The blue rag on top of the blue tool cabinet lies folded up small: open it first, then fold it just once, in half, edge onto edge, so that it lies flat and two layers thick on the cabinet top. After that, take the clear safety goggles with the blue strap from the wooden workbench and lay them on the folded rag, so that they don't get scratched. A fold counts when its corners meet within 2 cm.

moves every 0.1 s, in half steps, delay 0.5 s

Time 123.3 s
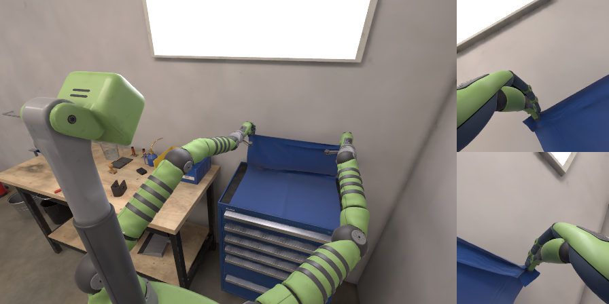C528 R652630503538560570528420553000t511538645i521542642m505549645e598644360 L534631543537560571472580447000t513464646i523454642m506450644e452596413

R476568430456492519500 L474562431458494520500e600526419
R476568430456492519500 L476560430460492517500t504469494m500512494e592536427
R475570428456492519500 L473562429460492517500e582540439
R473570429456492519500 L471566430460490517500i495515493e571546451
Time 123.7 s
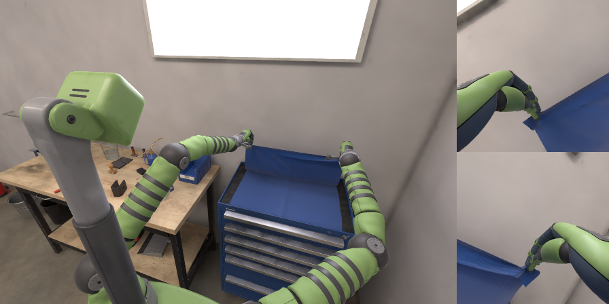C528 R648642491528577557534436569000t511538645i521542642m505549645e603640350 L530643532528578556466563430000t513464646i523454642m506449644e455590405

R473570429456492519500 L471570430458490518500
R472572427455492517500 L471572430458492518500
R474574426455492517500 L471572430458492518500i496516492
R472572427457494516500 L471572430458492518500
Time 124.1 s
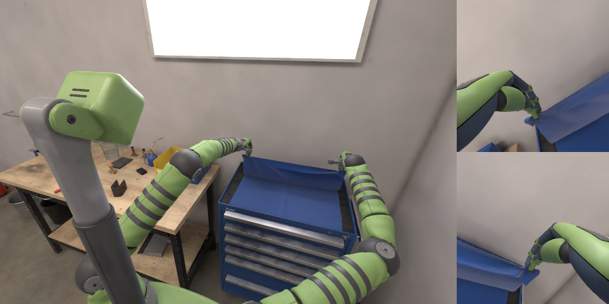C528 R644654479518591538536458583000t511538645i521542642m505549645e605638345 L526655520518591537463541417000t514463646i524454643m507449644e469593393

R473572429457494516500 L471572430459492516500
R474568431461496515500e501510502 L473566433461494515500t503469494m498513494e525536499
R475562435463496514500e501512504 L476560436464496513500e520532501
R479550444470498511500e501512502 L479550444472498511500e518528502
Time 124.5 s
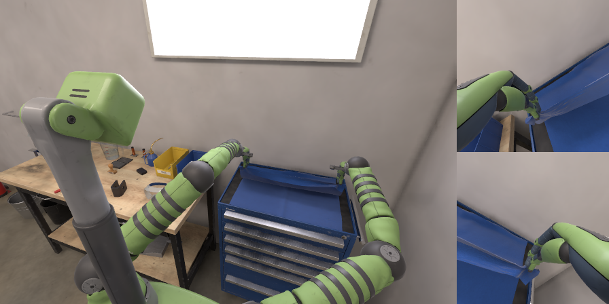C528 R640666467507598516536482592000t511538645i521542642m505550645e606637343 L522667508507598516464517408000t514463646i523453643m507449645e476599387

R484538453476500509500 L481540456478500509500
R488524468483500506500 L484524470485500506500
R493512481 L490512485
L495504493
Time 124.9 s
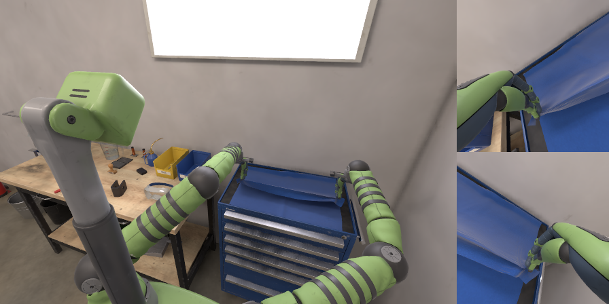C528 R635678455498600494533506594000t510538645i521542642m505550646e606638342 L517678496498600494467493406000t514463646i524456643m506449645e480603386

hold
hold
hold
hold
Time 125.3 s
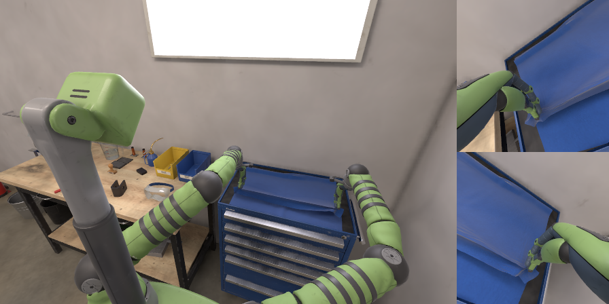C528 R633684447493598482532519593000t510538645i521542642m505550646e606639342 L514684488493598482468480407000t514463646i524457642m505449645e481605386

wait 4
R502508506 L499508509499502498500
R505518513497500499500 L502518516
R506530521 L504530522498502501500
R506536521 L505536524498500501500
R505538518498500501500 L503538520
R503536507 L501538513
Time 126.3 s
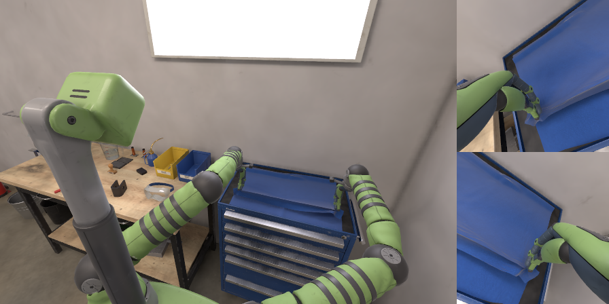C528 R632685447493598481532521593000t510538645i521542642m505550646e606639342 L514685487493598480468479407000t514463646i524457642m505449645e481606386

R497530497 L496532501
R494524483e509518484 L493526492
R489516472502500499500e514514465 L490516480504500499500
R487508466504500499500e518512457 L487508473506502498500
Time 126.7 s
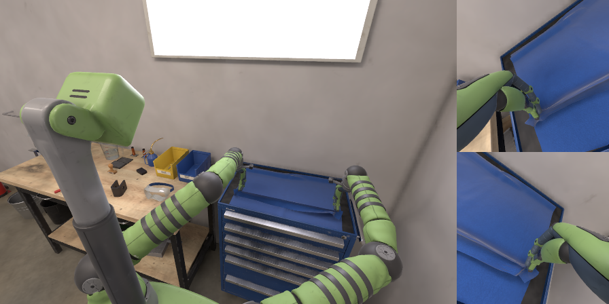C528 R634690450493598479532522592000t510538645i521542642m505550646e605641347 L515690490492597479468477408000t514463646i524457642m505449645e482610391

R488504462507500497500e521506447 L489504470509502496500
R488502462509500496500e520506441 L486502469511500496500
R488502462511500496500e520506441 L487500471511500496500
R489502466509500496500 L487500473509500496500m500515493
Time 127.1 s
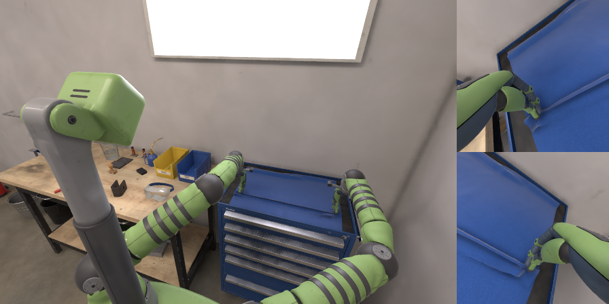C528 R633695450493597479532522592000t510538645i521542642m505550646e606644345 L515695491492597479468477408000t514463646i524457642m505449645e482612390

R490502474507500497500 L491500482508500499500
L494500489
hold
L496500500500500500500
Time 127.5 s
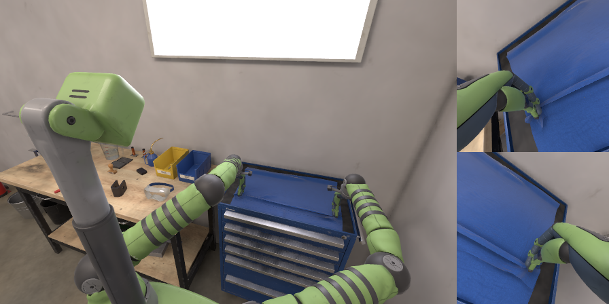C528 R632695445494598483532518593000t510538645i521542642m505550646e609644336 L514696486494598483468482407000t513460646i524459641m505448645e483607384

hold
hold
R500504500502500499500 L496502501502500499500
R501504504 L497502503504500499500
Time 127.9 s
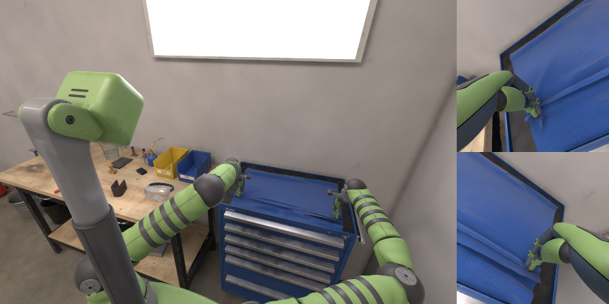C528 R631695442496599487532513594000t510538645i521542642m505550646e610644331 L513696484495599487467487406000t513460646i524459641m505448645e483605381

R504504511 L500502511
R506504521 L502502516
R508504527 L504502522
R509504531 L505502524
R509504529 L505500524
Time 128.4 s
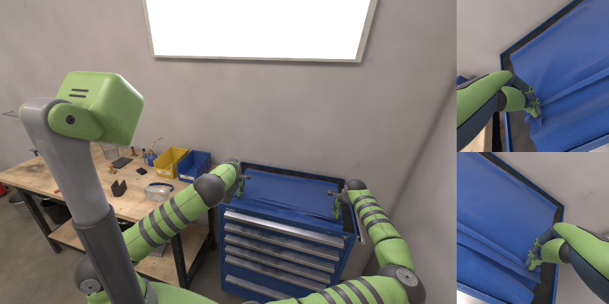C528 R631696442496599488532513594000t510538645i521542642m505550646e610645330 L513696484496599488467487406000t513460646i524459641m505448645e483605381

R508504527 L503500520i496510494
R505502518502500499500t506521497i499492496m500489494 Lt503480497i497506497m501511495
R501500508t505507500i501500499m501494496 L498498505t502495499i499499500m501507497
R499498498t504492501i502511502m501503498 L498494501502500499500t501511500i500488502m501498498
